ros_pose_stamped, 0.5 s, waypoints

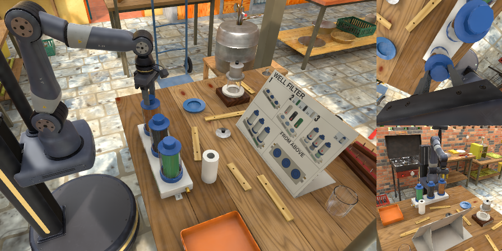R 441 -98 214, 0 0 -100, -63 -78 -1, 43. Camera 293 -897 782, 27 70 -67, 93 -36 0
pose: {position: {x: 0.4410, y: -0.0983, z: 0.2138}, orientation: {x: -0.942, y: 0.334, z: -0.002, w: 0.002}}
gripper: {position: 0.0433}

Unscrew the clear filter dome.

pose: {position: {x: 0.4404, y: -0.0995, z: 0.2140}, orientation: {x: -0.954, y: 0.299, z: -0.001, w: 0.000}}
gripper: {position: 0.0560}
